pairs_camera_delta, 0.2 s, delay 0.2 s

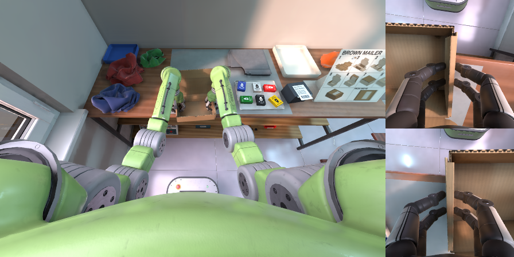R 128 -136 838, 0 44 90, -100 9 -5, 12, tips 19 -14 144, 18 13 145, -18 13 144, -18 -14 144. L -96 -123 821, 0 44 90, -100 9 -4, 13, tips 18 14 144, 18 -15 144, -18 -15 144, -18 14 144. Base. Head 0 64. Camera 724, 0 -44 -90

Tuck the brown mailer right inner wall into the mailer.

R: position x=+0 y=+0 z=+0 rotation rx=+0.0 ry=+0.0 rz=+0.1 grip=-2 thumb thumb_x=+0 thumb_y=+0 thumb_z=+0 index index_x=+0 index_y=-2 index_z=-1 middle middle_x=+0 middle_y=-2 middle_z=-1 ring ring_x=+0 ring_y=+0 ring_z=+0 | L: position x=+0 y=+0 z=+1 grip=-4 thumb thumb_x=+0 thumb_y=-1 thumb_z=+0 index index_x=+0 index_y=+2 index_z=+0 middle middle_x=+0 middle_y=+3 middle_z=+0 ring ring_x=+0 ring_y=-1 ring_z=+0 | base forward=+0 left=+0 turn_left=+0.0
